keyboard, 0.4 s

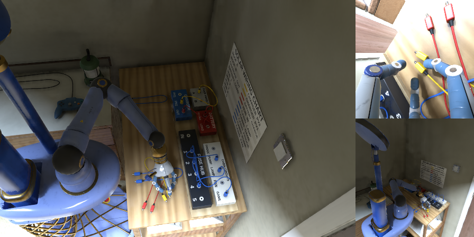R 8 1273 474, 21 80 -56, -29 60 75, 40, tips 0 -27 147, 24 14 147, -24 14 147. Base. Camera 2098, 3 83 56, 100 -4 0

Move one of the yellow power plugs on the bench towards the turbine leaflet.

> f17 q1 x12 thumb 0 1 -1 index -2 -2 -2 middle 2 -2 -2
